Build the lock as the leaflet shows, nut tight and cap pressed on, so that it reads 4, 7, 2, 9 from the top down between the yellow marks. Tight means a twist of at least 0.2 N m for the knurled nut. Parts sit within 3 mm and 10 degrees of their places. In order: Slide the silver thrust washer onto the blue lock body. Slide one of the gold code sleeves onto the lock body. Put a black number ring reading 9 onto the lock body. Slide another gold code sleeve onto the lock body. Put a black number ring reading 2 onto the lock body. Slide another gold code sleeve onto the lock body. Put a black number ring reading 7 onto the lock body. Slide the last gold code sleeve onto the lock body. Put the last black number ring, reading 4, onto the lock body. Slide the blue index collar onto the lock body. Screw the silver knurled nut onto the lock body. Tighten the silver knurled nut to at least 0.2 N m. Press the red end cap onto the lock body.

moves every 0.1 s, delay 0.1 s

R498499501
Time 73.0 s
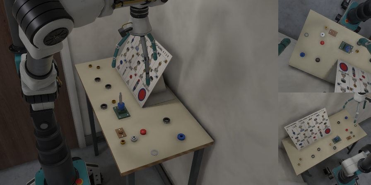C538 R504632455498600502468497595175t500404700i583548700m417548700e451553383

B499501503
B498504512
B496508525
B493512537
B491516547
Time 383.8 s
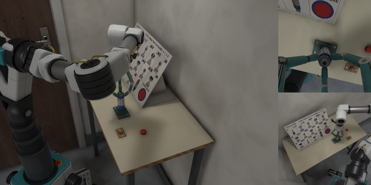C538 R479688492501600498512498401027t500480699i517510699m483510699e470606402

Rt500502499i497498499m504498499
Rt500510498i487493496m513493496
Rt500518494i476487490m524486490
Rt500524491i470483486m531482486
Rt500521492i473484488m528484487
Rt500518494i476486490m525485489
Rt500516495i477487491m523486490
Ri478487491m522486491
Rt500515495i479488491m521487491
Ri479488492
Rt500514496i480488492m520488492
hold
Ri480489492
hold
Rt500513496i481490493m519489493
R498499500500503499500
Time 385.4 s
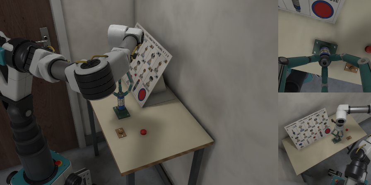C538 R479688492501600498513498401021t500483698i515509698m485509699e470606402

R498498500500508499500i482490493m518489493
R498498500500513500500t500512496
R499498500500516500500
R499499500500514500500i481491493m517488493
hold
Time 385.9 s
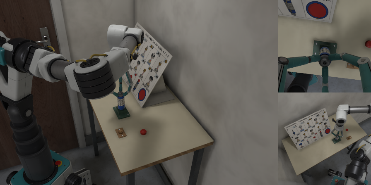C538 R479688492501600498498498400022t500483698i516507698m486510699e470605402

R499499500500504500500t500513496i479493493m516486493
hold
Ri479495493m515485493
hold
R499498500500501500500t500512496i479496493m514485493
R499498500500506500500
R499499500500511500500m513484493
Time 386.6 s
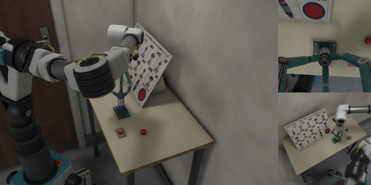C538 R479688492501600498493498400022t500483698i516507699m487510699e469605402

R499499500500516499500i478496493
R499499500500516499500t500513496i477496493m514482493
R498499500500512500500t500514496i478497493m516480492
hold
Rt500513496i479500493m515479492
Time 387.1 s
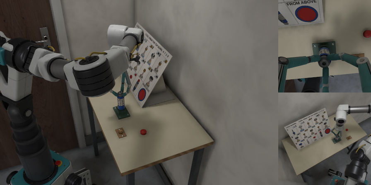C538 R480688492501600497474498403021t500483698i515505698m486512699e469603403

Ri479502494m513479492
hold
Rt500512496i479503494m512478492
R498499501500503500500
R498499501500506500500t500513496i483495494m512478492
R499499501500510500500t500518495i492487496m514477492
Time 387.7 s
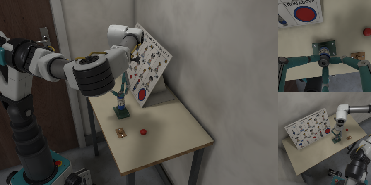C538 R480688492500600497473497404021t500481698i505515697m486510698e469603403

R499498500500511500500t500519494i495484496m514477491
R499499500500512499500t500518495m513477492
R499499500500512499500t500518495i495486496m510479493
R499499500500510500500t500517495i493484495m513488494
R499499500500507500500t500517495i493484496m512489495
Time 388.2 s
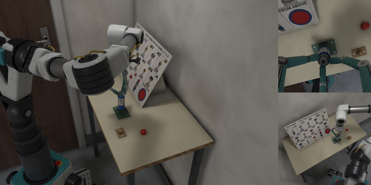C538 R480688492500600497457498410021t500479699i509512697m486503698e469602403

Rt500517495i493484496m511490495
hold
Rt500516495i493484495m509490496
Ri494483495m509491496
Rt500512496i494490497m507494497
Rt500504499i498496499m502498499
Rt500499500i500501500m499500500
Rt500499500i501500500
R499500501t500498500i502500500m498500500
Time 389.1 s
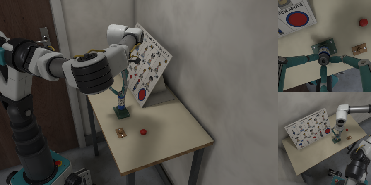C538 R480688492500600497453498412024t500477699i512513698m485506698e468602403

Rt500498500i503500500m498500500
Rt500497500i503501500m498500500
Rt500499500
Rt500501500
hold
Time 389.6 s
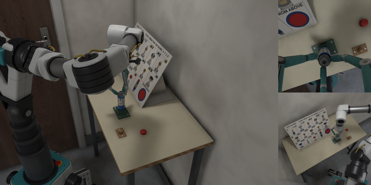C538 R480688493500600497453498412029t500476699i515513698m483506698e469602403

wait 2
Rt500498500i504501500m496503500
Ri506500501m495505501
R499498500t500498500i506500501m496505501
Rm498504501
hold
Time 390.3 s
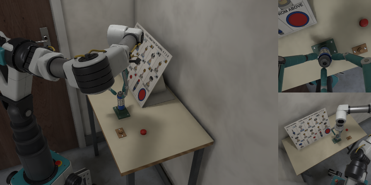C538 R480688493500600497453497412038t500474699i522513699m478512699e469602403

Ri501500500
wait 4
Rt500504500i496497500m504498500
R498499499
Rt500504500m504498500
Rt500504500i496498500m504498500
Rt500504500i496498500m504498500
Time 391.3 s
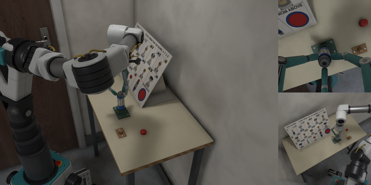C538 R480688492500600497453497412030t500478699i519511699m481511699e468602403

Rt500501500i499499500m501499500
Rt500512496i485491494m516490494
Rt500521492i474485488m527484488
Ri475486489
Rt500516495i479489492m521488491
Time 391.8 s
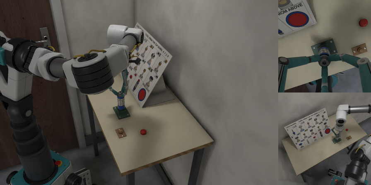C538 R480688492500600497453497412018t500484698i513507698m487508698e468602403

Rt500514496i481490493m519488492
Rt500513496i482490493m518488492
Rt500512496i483491493m517489493
Rm516489493
Rt500511497i484492494m515490494
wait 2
R499499500500504500500i485493495m514490494
R499499500500508500500t500510497i486493495
R499499500500511500500e498501498
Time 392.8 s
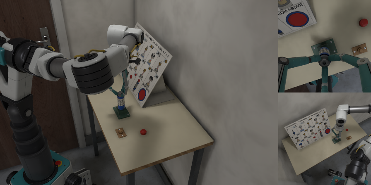C538 R480688492500600497451497413019t500484698i514507698m487508698e468601403

R499498500500511500500t500512496i483492494m515489493
R499498500500512500500t500514495i480492492m517487492
R499498500500511500500t500516494i477491491m519485491
R498498500500508499500m518484491
Rt500517494i476492490m519482490
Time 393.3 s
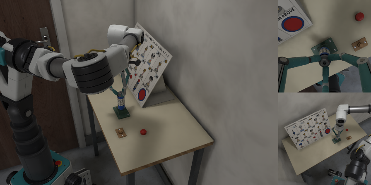C538 R481688492499600497438497422018t500484698i514506698m488510698e468601403

Ri476492490m520481489
Ri476493491m519480490
Rm520480489
Ri475493490m520479489
hold
Ri475494490m519479489
hold
hold
Ri474495491m520477489
hold
hold
Ri475496491m519477489
hold
Rt500516494i476497491m518477489
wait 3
Ri475498491m518476489
hold
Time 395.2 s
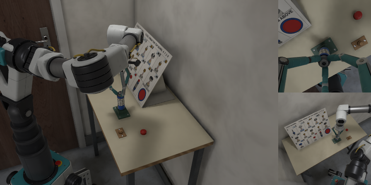C538 R481688492500600497437498423018t500484698i513506698m487509698e468601403

hold
Rt500519494i480489491m519476488
Rt500521493i479486490m522475487
Rt500523492i488481493
Rt500521493i491481494m520477488
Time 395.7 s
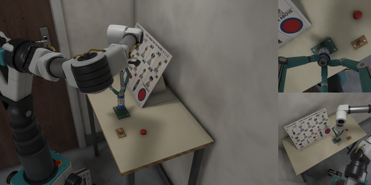C538 R480688492500600497437498423018t500482698i503514696m487507698e468601403

Ri492481494m519478488
Rt500521493i493481494m518479489
Ri493481495m516481490
Rt500519494i498483497m512483493
Rt500517495i501484498m510486494
Rt500512496i501489498m507490496
Rt500504499i500496500m502497499
Rt500500499i499501500m499500500
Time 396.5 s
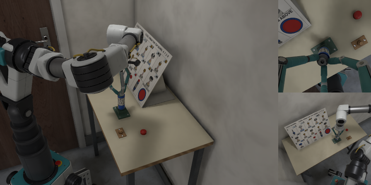C538 R480688492500600497436498423020t500479699i507511697m487506698e468601403

Rt500499500i500501500m499501500
Rt500499500i501500500m499500500
Rt500498500i502500499m498500499
Rt500495500i508502500m493503500
Rt500493501i516503502m489506501
Rt500496500i519503502m492506501
R499499500t500499500i511500502m496504501
Rt500501500i503499501
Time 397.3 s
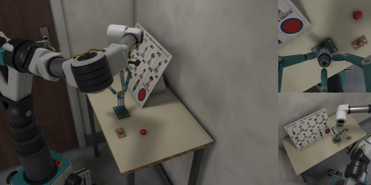C538 R481688492500600497436498423042t500471699i522516699m477512699e468601403

hold
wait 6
R498499500t500505500i495497500m504498500
Rt500511500i490494500m509495500
R498499501t500511500i490494500m510494500
R498499501t500505499i494496498m506496499
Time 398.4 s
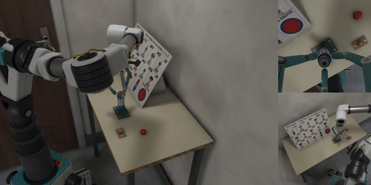C538 R481688492500600497436498423034t500477699i520512700m480512699e468601403

Rt500516494i480488491m520488492
Rt500528488i466480482m534480483
Rt500531487i463478480m538478480
Ri466479482m536480481
Rt500526489
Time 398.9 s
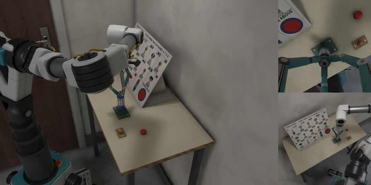C538 R481689493500600497436498423016t500486697i512508697m486507698e468601403

Rt500528488i463477480m539479479
R498498500501500500500i464477480
hold
Ri465478480
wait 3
R499498500500507500500
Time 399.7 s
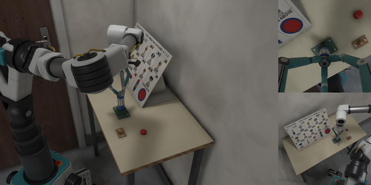C538 R480689493499600498436498423016t500486697i512508697m486507698e468601403

R499498501500513500500
R499498501500518500500t500527489i465478481m538480479
R498498500500518500500
R498499500500513500500t500524490i467482483m532480482
Rt500517494i474488489m523484488
